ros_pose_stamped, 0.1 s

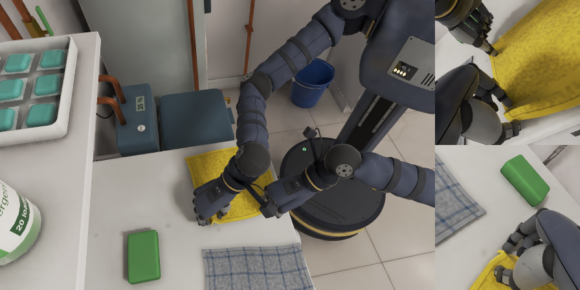R 693 -253 866, -1 1 -100, 86 -51 -1, 11, tips 14 28 124, 15 64 125, 6 44 75, -10 40 66, -22 39 59. L 570 -147 866, 4 -4 -100, -76 65 -6, 10, tips 15 -29 125, 15 -64 126, 6 -44 74, -10 -40 66, -22 -39 59. Camera 892 -103 1568, -46 -32 -83, -57 82 0
right_pose: {position: {x: 0.6933, y: -0.2530, z: 0.8660}, orientation: {x: -0.869, y: -0.495, z: 0.001, w: 0.008}}
right_gripper: {position: 0.0107}
right_thumb: {thumb_x: 0.0139, thumb_y: 0.0283, thumb_z: 0.1242}
right_index: {index_x: 0.0154, index_y: 0.0644, index_z: 0.1253}
right_middle: {middle_x: 0.0063, middle_y: 0.0436, middle_z: 0.0745}
right_ring: {ring_x: -0.0096, ring_y: 0.0402, ring_z: 0.0657}
right_little: {little_x: -0.0215, little_y: 0.0393, little_z: 0.0594}
left_pose: {position: {x: 0.5695, y: -0.1472, z: 0.8663}, orientation: {x: -0.417, y: 0.909, z: -0.027, w: 0.012}}
left_gripper: {position: 0.0096}
left_thumb: {thumb_x: 0.0146, thumb_y: -0.0293, thumb_z: 0.1247}
left_index: {index_x: 0.0150, index_y: -0.0642, index_z: 0.1257}
left_middle: {middle_x: 0.0063, middle_y: -0.0435, middle_z: 0.0743}
left_ring: {ring_x: -0.0100, ring_y: -0.0400, ring_z: 0.0661}
left_little: {little_x: -0.0215, little_y: -0.0391, little_z: 0.0591}

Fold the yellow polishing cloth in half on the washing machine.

right_pose: {position: {x: 0.6911, y: -0.2517, z: 0.8598}, orientation: {x: -0.869, y: -0.495, z: 0.003, w: 0.008}}
right_gripper: {position: 0.0056}
right_thumb: {thumb_x: 0.0149, thumb_y: 0.0317, thumb_z: 0.1241}
right_index: {index_x: 0.0154, index_y: 0.0599, index_z: 0.1253}
right_middle: {middle_x: 0.0063, middle_y: 0.0437, middle_z: 0.0747}
right_little: {little_x: -0.0214, little_y: 0.0394, little_z: 0.0594}
left_pose: {position: {x: 0.5737, y: -0.1493, z: 0.8622}, orientation: {x: -0.417, y: 0.908, z: -0.026, w: 0.012}}
left_gripper: {position: 0.0012}
left_thumb: {thumb_x: 0.0155, thumb_y: -0.0352, thumb_z: 0.1249}
left_index: {index_x: 0.0160, index_y: -0.0581, index_z: 0.1257}
left_middle: {middle_x: 0.0062, middle_y: -0.0436, middle_z: 0.0738}
left_ring: {ring_x: -0.0101, ring_y: -0.0402, ring_z: 0.0655}
left_little: {little_x: -0.0213, little_y: -0.0391, little_z: 0.0590}
